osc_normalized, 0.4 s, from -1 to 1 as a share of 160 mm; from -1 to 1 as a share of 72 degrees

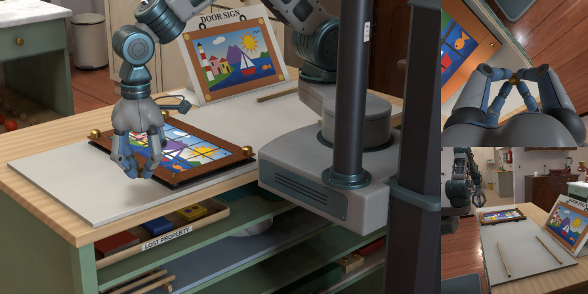R 334 348 878, 0 0 -100, -7 100 0, 20, tips 0 -20 156, 19 0 157, 0 19 156, -20 0 156. Base. Camera -838 1086 1493, 72 -58 -38, -64 -77 -2

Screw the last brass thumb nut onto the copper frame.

[-0.008, -0.169, 0.018, -0.003, 0.003, 0.600, 0.94, 0.000, 0.024, -0.006, -0.025, 0.000, -0.012, 0.000, -0.031, -0.013, 0.030, 0.000, -0.013, 0.000, 0.000, 0.000]
